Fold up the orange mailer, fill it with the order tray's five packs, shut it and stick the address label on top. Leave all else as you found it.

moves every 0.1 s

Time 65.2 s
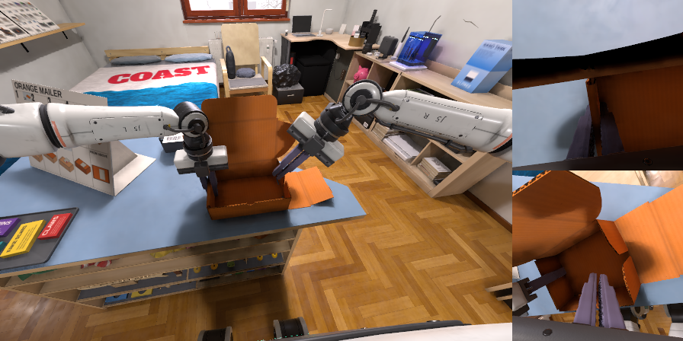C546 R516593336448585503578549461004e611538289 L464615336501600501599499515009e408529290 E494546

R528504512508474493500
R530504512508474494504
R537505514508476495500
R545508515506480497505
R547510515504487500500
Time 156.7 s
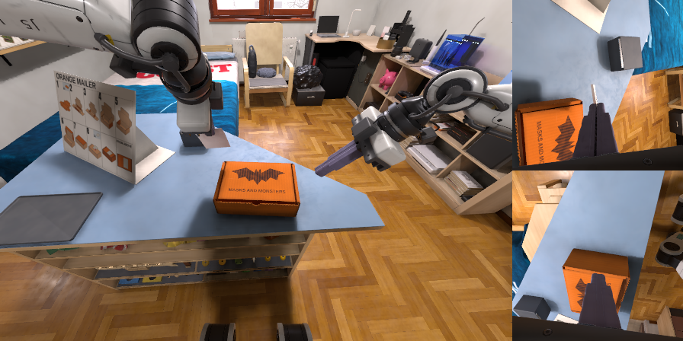C546 R540584328450585516486510402000e626533264 L472562344491583555495445583000e409491282 E500546

L550507472503502500500
L551516483511503502500
L544521493517503503500
L533522498520502503500e556499507
L523521498521502502500e554503504
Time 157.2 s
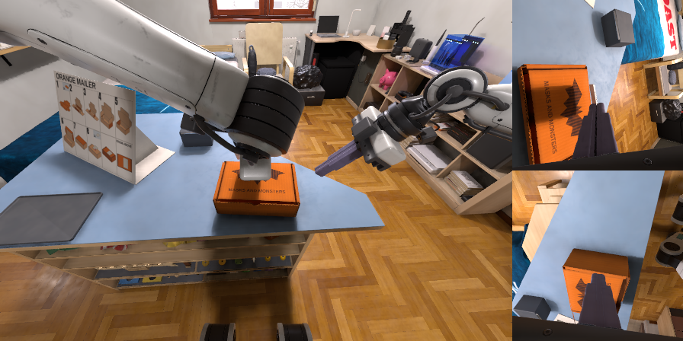C546 R540584328450585516486510402000e625533264 L496570335490568572501427569000e437488287 E500546

L515518497521503502500
L508511498513502501500
L503504499
hold
hold
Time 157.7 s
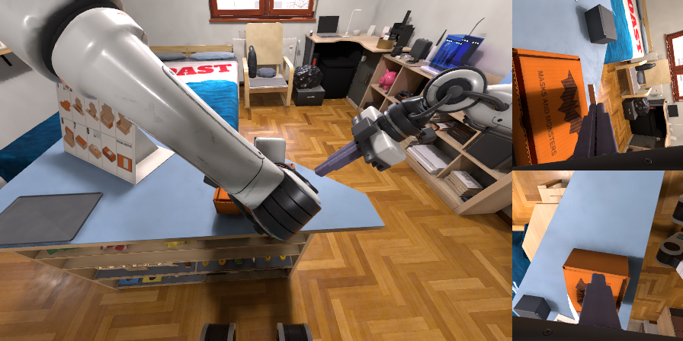C546 R540584328450585516486510402000e626533264 L501575334491552585504415553000e451491288 E500546

R483502504499499498500
R465503507498498497500 L500501500
R459503509497498497500 L499509498
R461502508497499497500 L500516495
R461502508498499498500e469492530 L500518491
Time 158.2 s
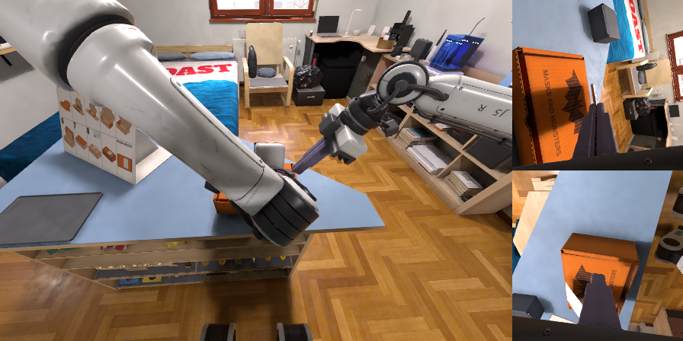C546 R524585332453588511489506401000e614532279 L501579333491553585504415553000e452493289 E500546

R460502508498499498500e467492528 L499516489
R460502507498499497500 L499515488
R461504507498498497500 L499516489
R465508508499499498500 L500516491e507516507
R471514506499499499500 L501516493e502521511
